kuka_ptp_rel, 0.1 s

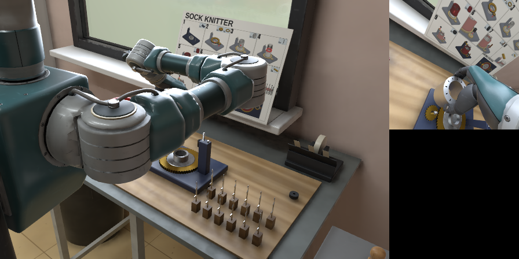R joints 90 16 -94 95 -127 92 -81, 583 52 161, 1 0 -100, 95 -32 1, 68, tips 15 5 125, 24 88 125, 6 89 125, -10 43 56, -22 42 51. Torso joints 706. Base. Camera -275 -455 636, 79 38 -48, 45 -89 4

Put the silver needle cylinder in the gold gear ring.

PTP_REL {A1 -0.15, A2 3.08, A3 -0.35, A4 4.47, A5 -0.32, A6 0.58, A7 1.32}
GRIP(53.6)
